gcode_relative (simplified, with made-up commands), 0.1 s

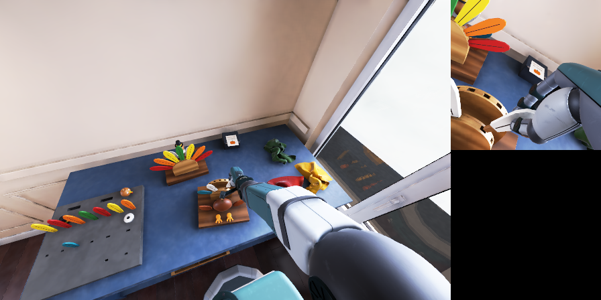R 113 559 208, -11 17 -98, 30 94 13, 2, tips 15 37 124, 22 52 125, 4 55 125. Base. Head 70 50. Camera -34 246 855, 22 60 -77, 94 -34 0

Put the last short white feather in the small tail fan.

G91 G1 X-0.1 Y-0.1 Z-1.4 A-0.2 B0.1 C-0.3 S0.0
